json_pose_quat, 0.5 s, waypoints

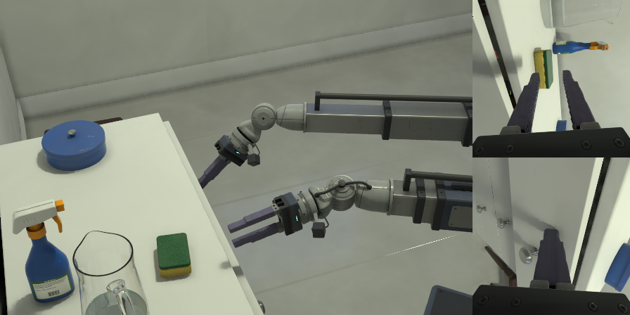R 870 208 106, 51 51 -69, 49 48 73, 0. L 649 457 226, 70 69 -18, 13 13 98, 34. Camera 223 1296 1124, 36 -72 -60, -90 -43 -3
{"right": {"position": [0.870, 0.208, 0.106], "rotation": [0.151, 0.353, 0.848, 0.366], "gripper": 0.000}, "left": {"position": [0.649, 0.457, 0.226], "rotation": [0.249, 0.298, 0.709, 0.589], "gripper": 0.034}}

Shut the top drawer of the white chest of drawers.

{"right": {"position": [0.894, 0.230, 0.105], "rotation": [0.153, 0.353, 0.847, 0.367]}}
